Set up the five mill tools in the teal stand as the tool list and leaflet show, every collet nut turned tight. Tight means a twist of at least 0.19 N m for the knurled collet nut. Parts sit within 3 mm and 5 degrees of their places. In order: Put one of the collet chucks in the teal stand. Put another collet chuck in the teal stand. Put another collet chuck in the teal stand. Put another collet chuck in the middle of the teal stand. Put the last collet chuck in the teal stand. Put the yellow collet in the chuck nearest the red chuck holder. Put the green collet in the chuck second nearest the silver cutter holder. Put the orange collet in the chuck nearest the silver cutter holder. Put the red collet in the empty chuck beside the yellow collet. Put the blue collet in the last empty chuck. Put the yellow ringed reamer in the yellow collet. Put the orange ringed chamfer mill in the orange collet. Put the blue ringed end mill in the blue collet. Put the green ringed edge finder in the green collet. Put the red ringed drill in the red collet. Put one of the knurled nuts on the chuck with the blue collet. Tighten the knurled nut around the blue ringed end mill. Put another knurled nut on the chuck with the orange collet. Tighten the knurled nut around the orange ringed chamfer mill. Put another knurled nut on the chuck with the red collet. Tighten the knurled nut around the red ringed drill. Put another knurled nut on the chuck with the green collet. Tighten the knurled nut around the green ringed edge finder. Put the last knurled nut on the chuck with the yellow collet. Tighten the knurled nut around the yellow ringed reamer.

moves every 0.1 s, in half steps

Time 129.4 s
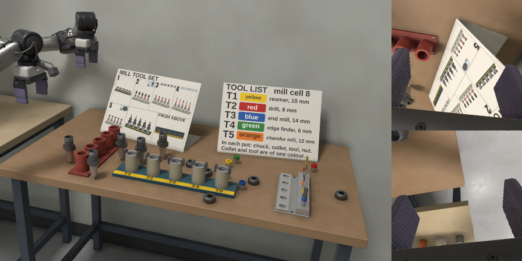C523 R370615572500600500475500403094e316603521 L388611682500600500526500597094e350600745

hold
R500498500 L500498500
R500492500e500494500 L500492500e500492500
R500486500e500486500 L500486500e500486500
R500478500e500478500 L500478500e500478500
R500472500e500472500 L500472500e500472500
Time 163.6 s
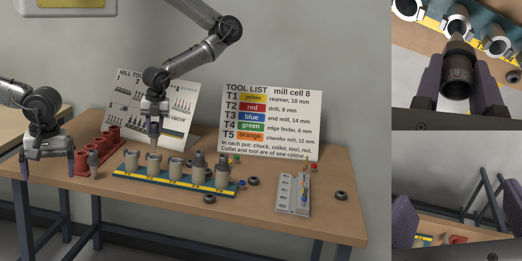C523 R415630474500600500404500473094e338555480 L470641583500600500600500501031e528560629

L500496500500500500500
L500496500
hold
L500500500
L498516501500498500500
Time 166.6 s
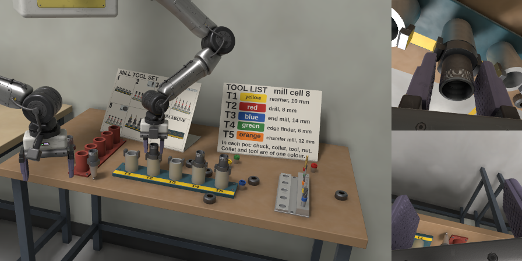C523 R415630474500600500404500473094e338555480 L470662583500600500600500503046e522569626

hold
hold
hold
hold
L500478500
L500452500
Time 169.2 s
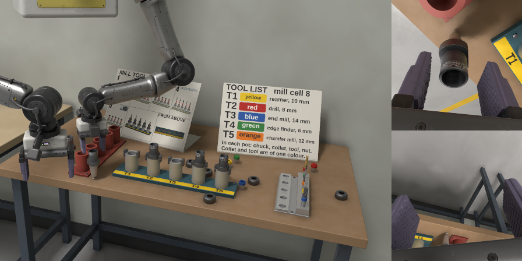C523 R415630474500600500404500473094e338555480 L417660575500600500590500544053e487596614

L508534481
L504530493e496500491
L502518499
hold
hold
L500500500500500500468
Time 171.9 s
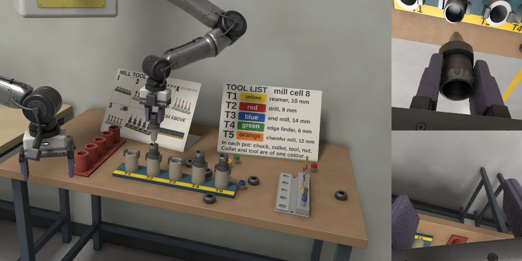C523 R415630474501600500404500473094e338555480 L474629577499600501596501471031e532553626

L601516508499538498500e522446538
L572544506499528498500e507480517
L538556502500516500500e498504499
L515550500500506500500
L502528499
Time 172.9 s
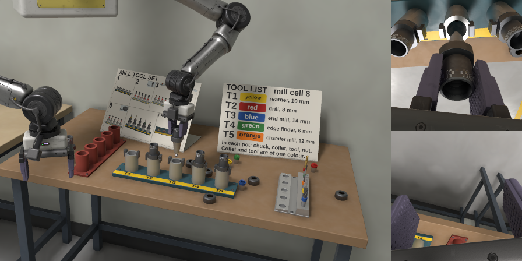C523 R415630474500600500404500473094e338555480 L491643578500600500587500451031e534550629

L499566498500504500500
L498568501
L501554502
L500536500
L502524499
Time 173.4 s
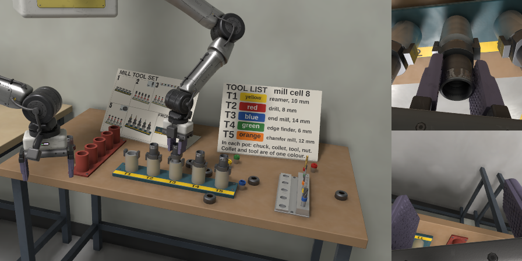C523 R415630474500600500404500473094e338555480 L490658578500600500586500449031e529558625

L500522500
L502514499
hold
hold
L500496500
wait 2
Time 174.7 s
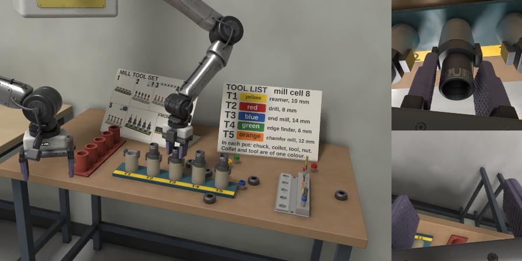C523 R415630474500600500404500473094e338555480 L490661578500600500586500449041e528560624

hold
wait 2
L500476500
L496448501
L481418505500494500500
L452408513500486500512
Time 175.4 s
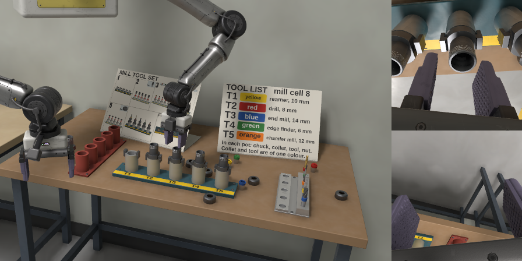C523 R415630474501600500404500473094e338555480 L487649579500600500588500452041e531556627

L415430522500476500500
L388466531501470502500
L370498534501466502500e460566488
L370516534500464500500e446580483
L370522534500464500500
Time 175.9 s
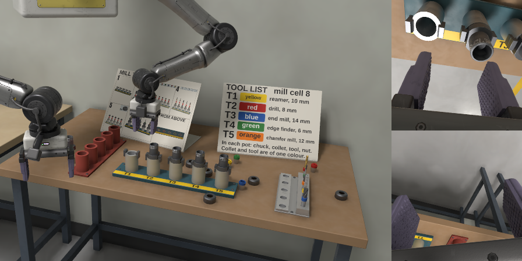C523 R415630474500600500404500473094e338555480 L458644587500600500598500478053e524566628

L371522536500464500500
L369520537500464500500
L370520534500464500500
L372520534500466500500e398576506
L373522536500466500500e393568510
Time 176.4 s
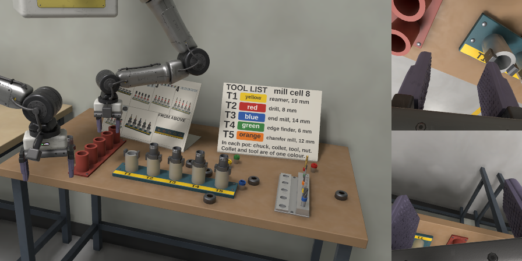C523 R415630474500600500404500473094e338555480 L427649595500600500600500508053e500588629

L371522536500466500500e387560517
L371520536500464500500e382550525
L375520535500466500500e382540525
L382518531500468500500e389530525
L405514525500474500500e411520521
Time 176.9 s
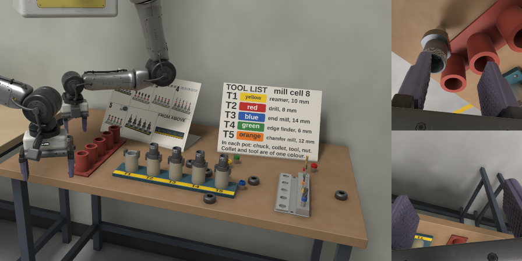C523 R415630474500600500404500473094e338555480 L394655604500600500593500538053e470601634

L434510517500482500500
L469506508
L490502503499498502500
hold
hold
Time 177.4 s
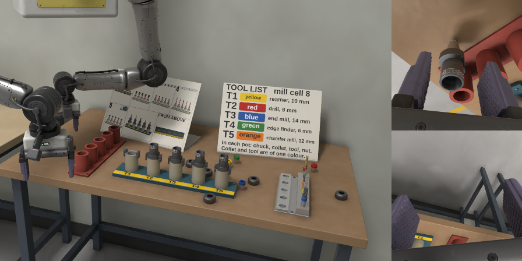C523 R415630474500600500404500473094e338555480 L386656606500600500589500545053e461602636

L509508485
L517518469
L519528464500498500500
L515534471
L510534483
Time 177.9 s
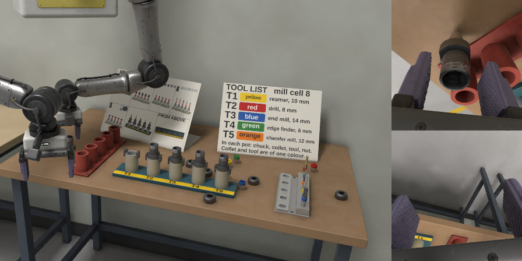C523 R415630474500600500404500473094e338555480 L389662600499600500589501546053e463602633

L504532493e498502486
L499518498
L500506500
hold
L502500499499500498468
hold
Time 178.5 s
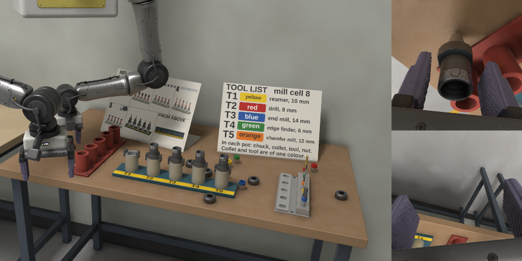C523 R415630474500600500404500473094e338555480 L389666599500600500589500546053e463603632

hold
hold
hold
hold
hold
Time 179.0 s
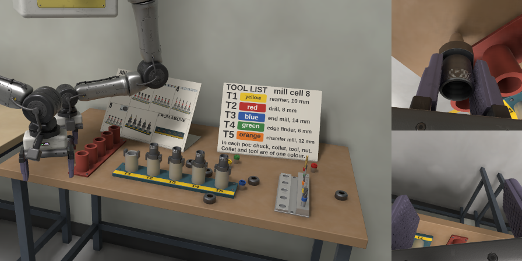C523 R415630474500600500404500473094e338555480 L389666599500600500589500546031e463603632

hold
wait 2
L500480500
L502456499500502500500
L510422497501506502500
L524400496501512502500e534494495
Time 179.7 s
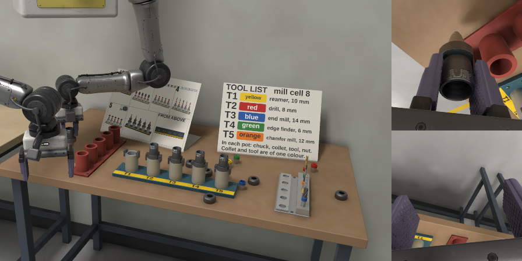C523 R415630474500600500404500473094e338555480 L391655599500600500590500544031e465602633

L547398492500522500500e554490484
L569410488500532500500e572484475
L592434482500542500500e593474469
L606456480499550498500e609462467
L615476480499556498500e618448469
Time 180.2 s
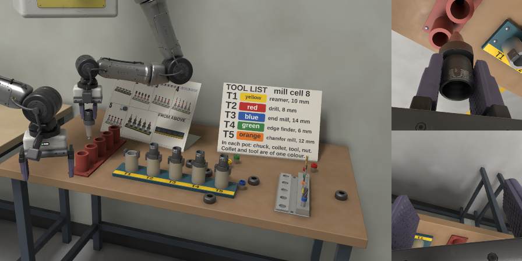C523 R415630474501600500404500473094e338555480 L410637596500600500599500515031e485597626

L617488480500556500500e620436475
L619494479500556500500e617428482
L619496479500556500500e609420488
L613498481499554498500e595416493
L601502482499548498500e579422500
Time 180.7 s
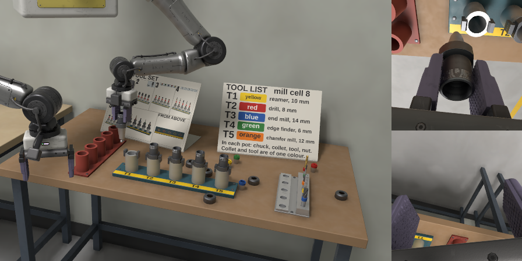C523 R415630474501600500404500473094e338555480 L443636590500600500592500460031e514577622

L567516488500530500500e544452503
L532528496500514500500e517482502
L508522500
hold
hold
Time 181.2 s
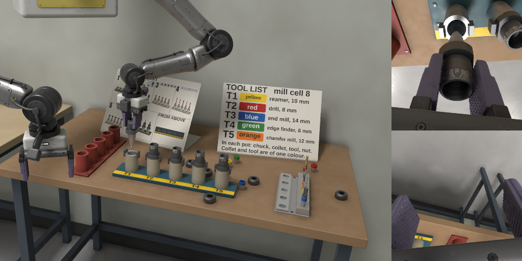C523 R415630474500600500404500473094e338555480 L449641589500600500587500451031e520571623

hold
L499522498500502500500
L499548498
L498566499500502500500
L498568501
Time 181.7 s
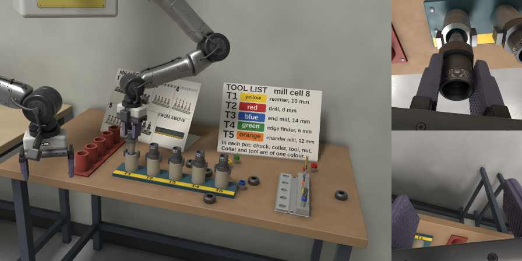C523 R415630474500600500404500473094e338555480 L449652588500600500587500450031e518574622

L500556500
L500538500
L500526500
L502522499
L500512500
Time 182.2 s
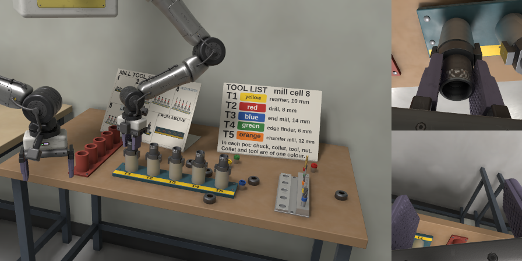C523 R415630474500600500404500473094e338555480 L449661589500600500587500450031e514578622

L500502500
hold
hold
L500502500500500500515
L500502500500500500510
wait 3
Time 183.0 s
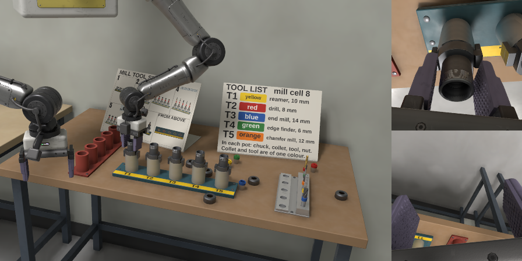C523 R415630474500600500404500473094e338555480 L449662588500600499587500450041e514578622

hold
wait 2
L500476500
L504450501e520478499
L526432505500498500500
L555432514500496500506
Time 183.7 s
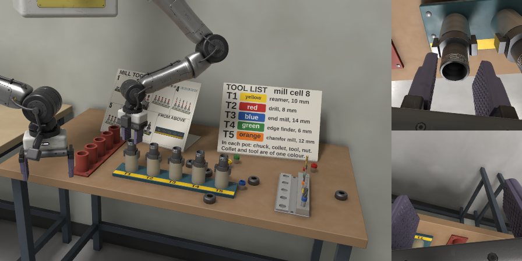C523 R415630474500600500404500473094e338555480 L451653589500600499587500450041e518574623

L588462527502492499500
L611498531502490499500
L623518534500490500500
L625520533500490500500
L627520535500490500500e530432544
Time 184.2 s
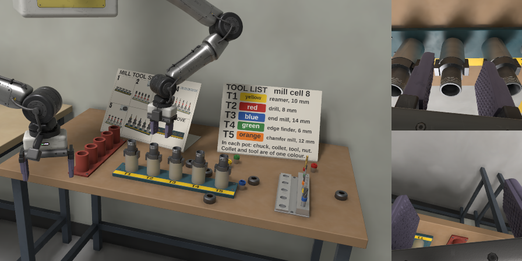C523 R415630474501600500404500473094e338555480 L478651597500600500591500458047e529556638

L625520533500490500500
L625520535500490500500
L623518534500490500500
L624518531500490500500
L625520533500490500500
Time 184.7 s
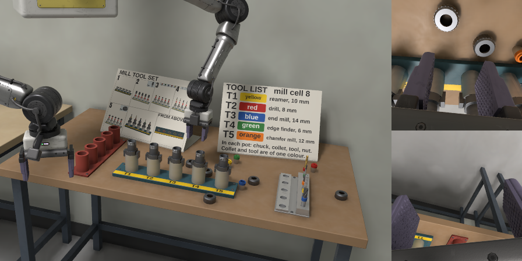C523 R415630474501600500404500473094e338555480 L508656604500600500594500465047e534542646

L623520534500490500500
L620524532499490498500e506488492
L605542528499490498500
L585562523500492500500
L547568514
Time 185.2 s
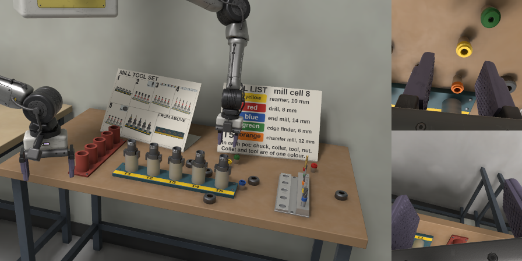C523 R415630474500600500404500473094e338555480 L540666613499600500597500474047e534543642

L518556506
L500534500
hold
hold
hold
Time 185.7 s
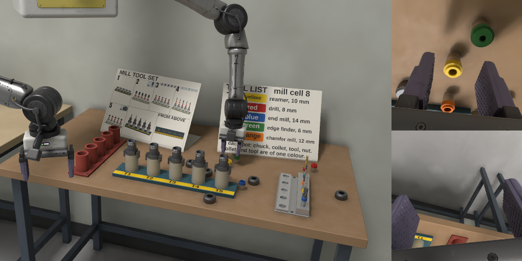C523 R415630474500600500404500473094e338555480 L542674614500600500597500475047e532550637

L495506487
L493514475501498498500
L493522473
L493526481
L497528490
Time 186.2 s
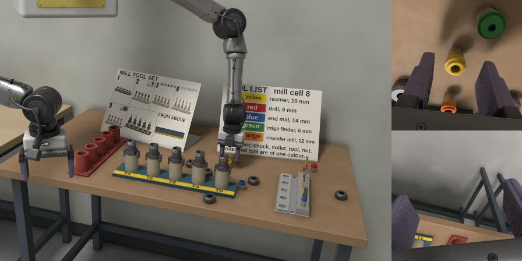C523 R415630474500600500404500473094e338555480 L541678609501600501597500475047e531554633

L498524494
L499514498
L500506500
hold
L500500500500500500468
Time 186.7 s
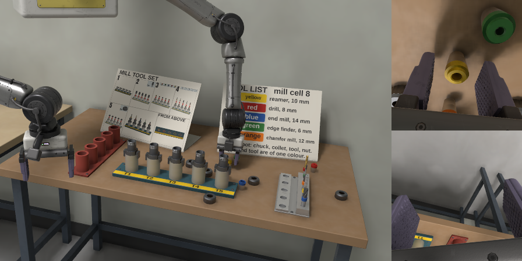C523 R415630474500600500404500473094e338555480 L541681608501600500597500475047e529557631

hold
hold
hold
hold
hold
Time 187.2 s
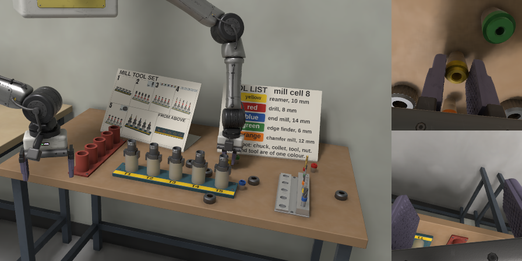C523 R415630474500600500404500473094e338555480 L541681608501600500597500475024e529557631

hold
hold
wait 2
L500478500
L494454500
L476430496
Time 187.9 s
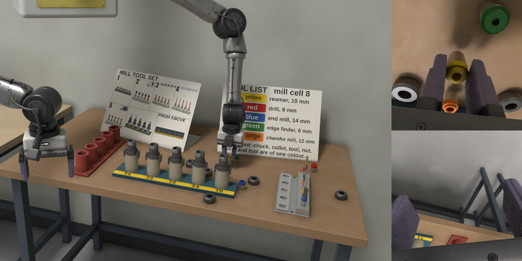C523 R415630474501600500404500473094e338555480 L540675608501600501597499475024e531553634

L447420489
L417432483
L397452478
L384464475e498498509
L384468475e498506499
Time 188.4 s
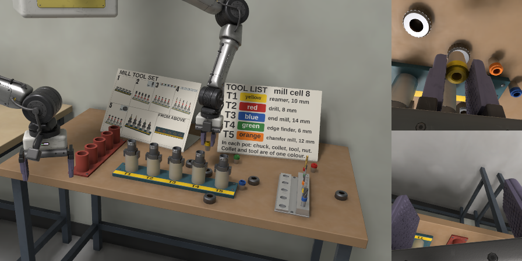C523 R415630474500600500404500473094e338555480 L516660603501600501597499475024e534544643

L386468474
L384470475
L384470475
L384468475
L384468475
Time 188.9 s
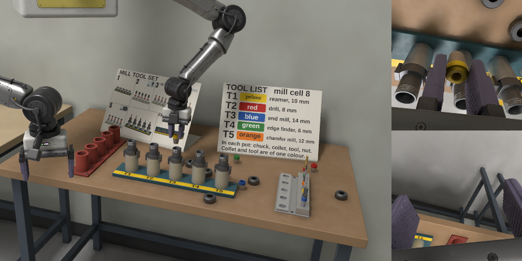C523 R415630474500600500404500473094e338555480 L486651597501600500597499476024e531551640

L386470476e482550461
L386468474e475556453
L386468474e468560450
L389470478
L397478478
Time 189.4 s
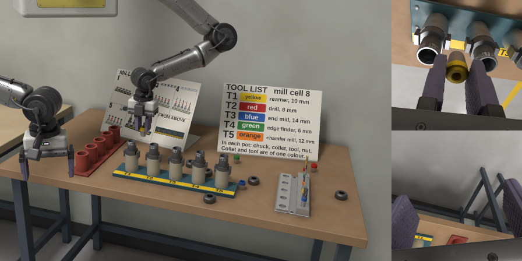C523 R415630474500600500404500473094e338555480 L459644591501600500597499476024e524566629

L429500483
L465522493
L491522498
L498510501
L500500500500502500500
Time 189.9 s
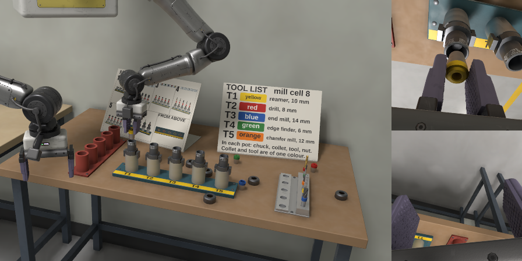C523 R415630474500600500404500473094e338555480 L449646589501600501597500475024e518574624

L500500500
hold
L500502500
L500512500
L500524500
L499530498
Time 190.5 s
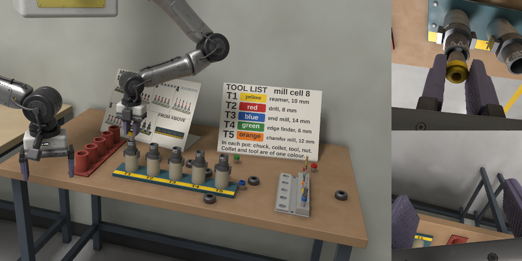C523 R415630474500600500404500473094e338555480 L449649589501600501597499475024e517575624

L499530498
L502526499
L501520502e498504492
L500510500e500502494
hold
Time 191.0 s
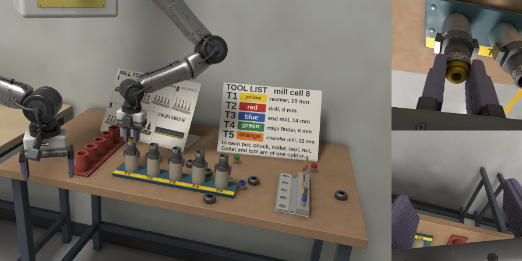C523 R415631474500600500404500473094e338555480 L449655589501600501597499475024e516576623

hold
hold
L500500500
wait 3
L500500500500500500514
L500500500500500500511
hold
hold
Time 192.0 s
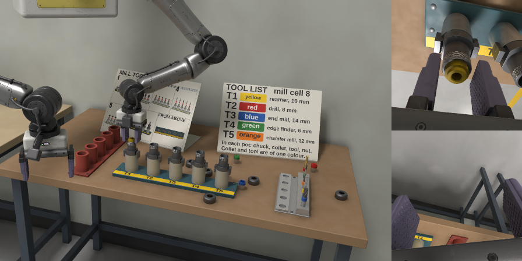C523 R415630474500600500404500473094e338555480 L449655589501600501597500475038e516576623

hold
hold
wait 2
L504478501
L514462505500500500512
L550470518
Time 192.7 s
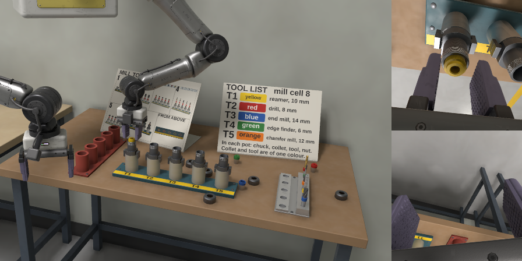C523 R415630474500600500404500473094e338555480 L449652589501600501597500475035e517574624

L587492531
L612512541
L616524542e543428553
L616530542e535432547
L616532542e528440542
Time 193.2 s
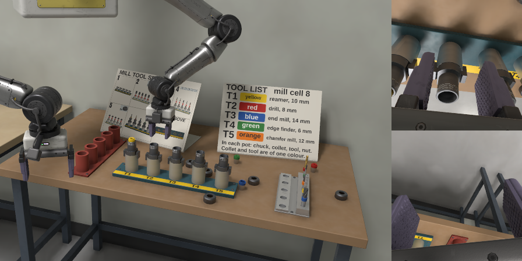C523 R415630474501600500404500473094e338555480 L477654598501600500597500475047e528557637

L617532544e520448538
L616530542e516454531
L616530542
L616532542
L616530542
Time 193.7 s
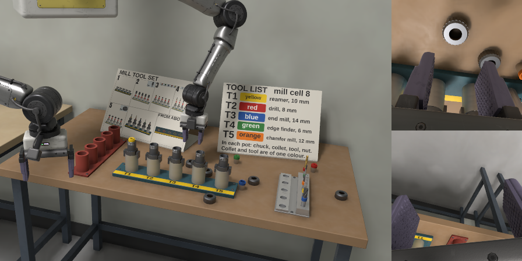C523 R415630474501600500404500473094e338555480 L504661608500600501597500475047e532546645

L615530542
L615530542
L612530541501500502500e507496473
L596526535e507502465
L579520525e505506465
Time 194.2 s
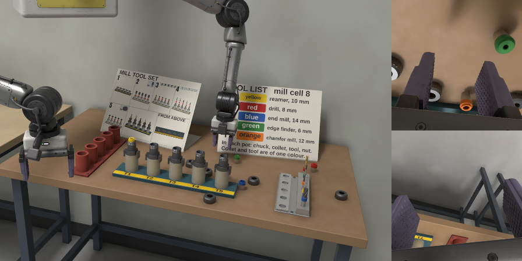C523 R415630474501600500404500473094e338555480 L536670620499600500597501475047e534544641

L566518524e499514480
L561514521499500498500
L555514519
L535510514
hold
